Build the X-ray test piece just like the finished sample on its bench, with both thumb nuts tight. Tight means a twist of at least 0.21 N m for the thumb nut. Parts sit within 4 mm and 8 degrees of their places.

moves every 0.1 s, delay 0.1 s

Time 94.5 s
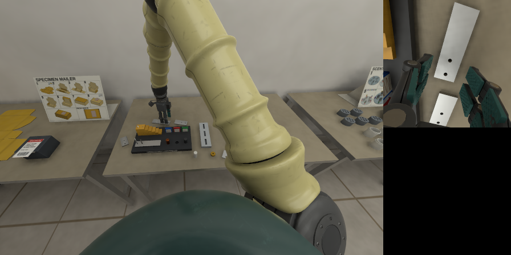C547 R459650413500600500519500598055e491496348 E472547

R498521500
R500514499501500500473
R500505499
R500501499
hold
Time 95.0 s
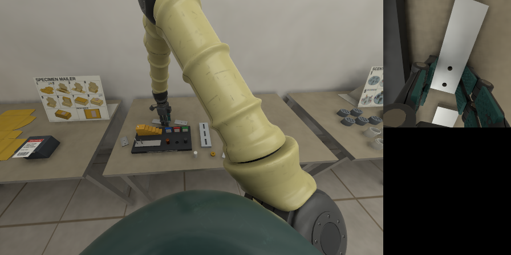C547 R459658413500600500519500598040e488501351 E472547

R500496501500498500500
R500489500500496500500
R499476499500488500500
R498464496500477500500
R497459494500469501500e530473494
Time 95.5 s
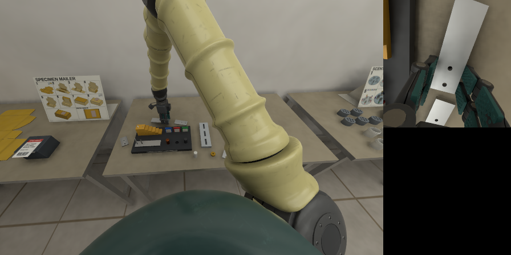C547 R459651412501600500506500600040e491498349 E472547

R495461492500463501500e533475497
R494466491499461500500e532480499
R493472489499460500500e529485500
R492477487500460500500e527489502
R491480487500460500500e526492504
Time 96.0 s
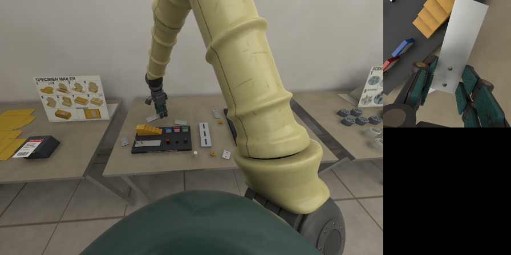C547 R456633407500600500440500580040e506486346 E472547

R491484486500460500500e524495506
R490488485500460500500e522498507
R490491484499460500500
R489493482499460500500
R488495480499460500500
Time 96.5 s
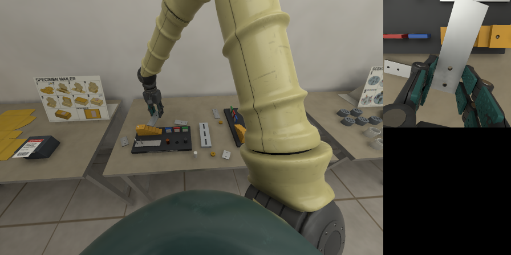C547 R451626400500600500401500516040e518483349 E472547

R487497479500460500500e514506510
R486499479500462500500e512508511
R487501478500465500500e509508510
R486503477499466500500
R484505474499465500500
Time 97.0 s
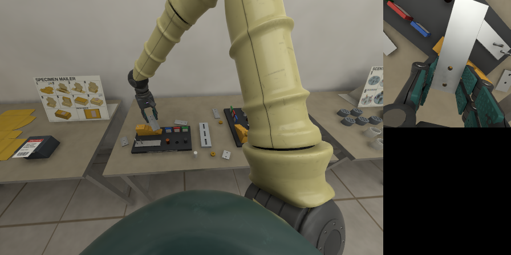C547 R443625388500600501415501448040e525486353 E472547

R482506471499463500500
R481506468500461500500e497512510
R479506465500461501500
R477507463499462501500
R478509466499467500500
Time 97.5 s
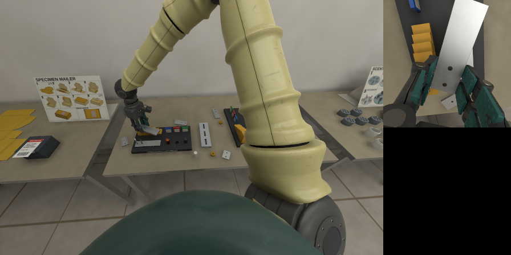C547 R433629372500600501469500405040e523491358 E472547

R483512474500474500500
R490513485500482500500e490513507
R496512494499491500500e495511507
R499507499e498506504
R500503500500500500500e499502501
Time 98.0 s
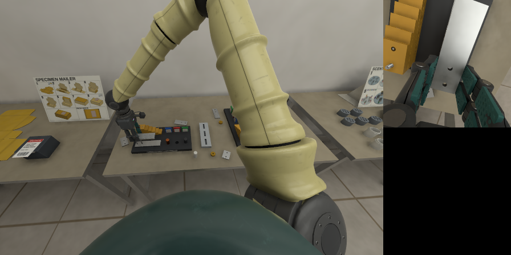C547 R426635363500600500505500400040e517497361 E472547

hold
hold
R500501500
R499504501500499500500
R499506501
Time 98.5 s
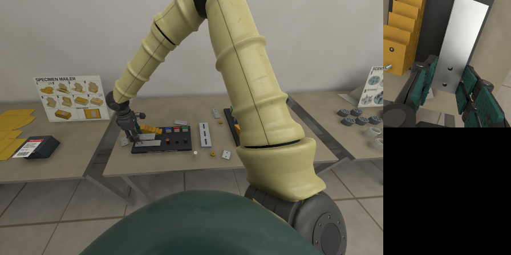C547 R426636363500600500505500400040e516498361 E472547

R499506500
R500504500
hold
hold
hold
R500508499
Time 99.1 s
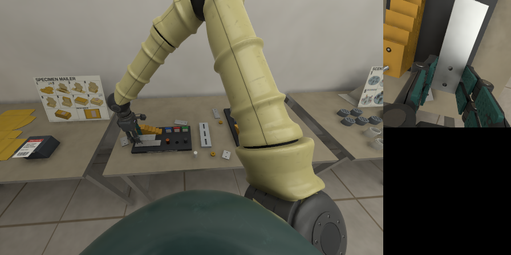C547 R426638363500600500506500400040e515499362 E472547

R500517499
R500523499e488512504
R499524499e488513505
R500519499e490510503
R500512499501500500515e494506502
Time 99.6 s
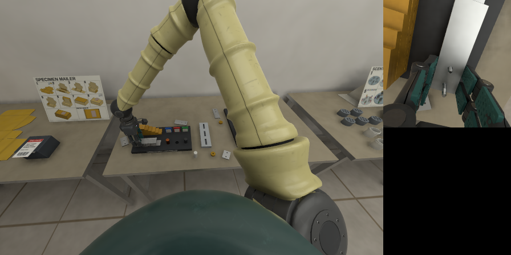C547 R426648363500600500506500400040e510505364 E472547

R500506500500500500511e497503501
R500501500500500500500e499501500
hold
R500498500
R500489500
